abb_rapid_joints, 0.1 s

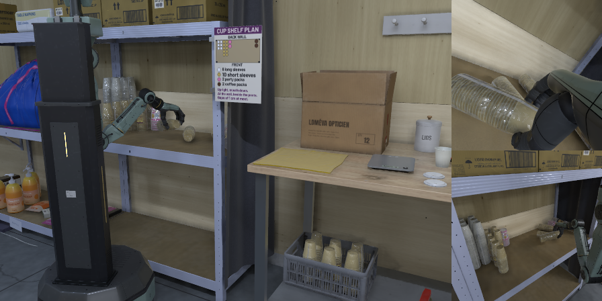R joints 58 -2 137 19 -82 -5, 407 -338 948, 33 -8 -94, 68 -67 30, 55, tips 19 19 148, 27 95 150, 5 91 150, -16 87 145. Torso joints 603. Base. Camera -1814 -900 1326, 97 11 -23, 11 -99 -1
MoveAbsJ [58.2,-1.9,136.6,19.1,-82.0,-4.6], vmax, fine, tool0;
g_MoveTo 54.8;
Set_thumb [19.3,19.1,148.5];
Set_index [26.6,95.0,150.1];
Set_middle [4.7,91.0,149.7];
Set_ring [-16.2,87.4,144.7];
Set_torso [603.5];
Set_base [0.0,0.0,0.0];

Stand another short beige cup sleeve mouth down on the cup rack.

MoveAbsJ [56.6,-1.3,137.1,19.7,-83.0,-6.0], vmax, fine, tool0;
g_MoveTo 40.0;
Set_thumb [22.3,59.1,137.4];
Set_index [26.5,70.4,145.6];
Set_middle [5.3,77.9,146.4];
Set_ring [-15.8,84.5,144.3];
